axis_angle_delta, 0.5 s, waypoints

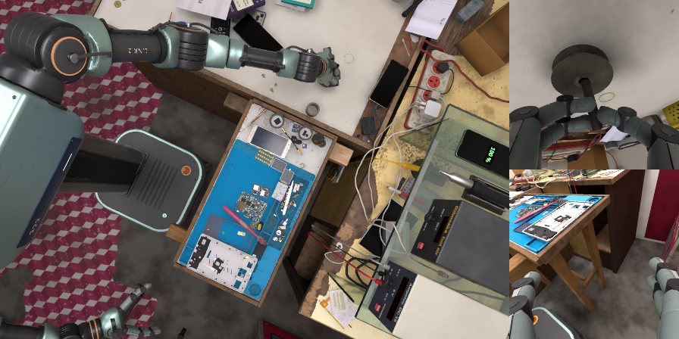R 346 -307 789, 68 54 -50, 56 -82 -14, 126, tips 0 -75 146, 12 74 147, -12 74 147. L 547 637 811, 34 47 -81, -56 79 22, 4, tips 0 12 130, 12 -7 130, -12 -11 131. Camera 484 167 1912, -3 6 -100, 91 42 0

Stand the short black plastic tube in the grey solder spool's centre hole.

right position: 0.0 0.0 0.0
left position: 0.2 0.1 -0.4; rotation: 0.84 -0.54 0.00 3.1; gripper: 0.0; thumb: 0.0 -0.2 -0.1; index: 0.0 0.0 0.1; middle: 0.0 0.3 -0.2
